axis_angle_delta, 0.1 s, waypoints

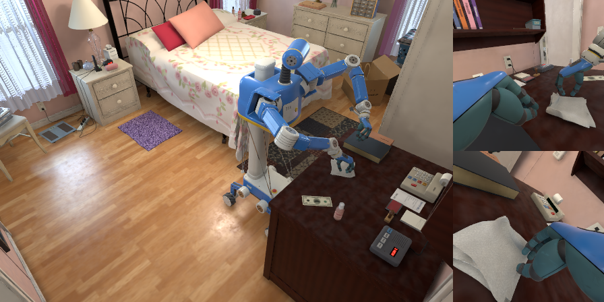R 565 -34 867, 7 4 -100, 82 56 8, 19, tips 15 30 124, 21 64 125, 4 64 125. L 520 182 952, 0 -64 -76, -91 32 -27, 0, tips 13 -40 123, 22 -48 125, 4 -49 125. Base. Camera 1011 -1387 2121, -55 51 -66, 69 72 -2

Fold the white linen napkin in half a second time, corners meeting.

right position: 0.0 0.0 -1.7; gripper: 1.9; thumb: 0.0 -0.1 0.0; index: 0.0 0.0 0.0; middle: 0.0 0.0 0.0
left position: 0.0 -0.1 -0.1; rotation: 0.15 -0.02 0.99 0.6; thumb: 0.1 -0.2 -0.1; index: 0.0 -0.2 0.0; middle: 0.0 0.0 0.0
base: 0.0 0.0 0.0
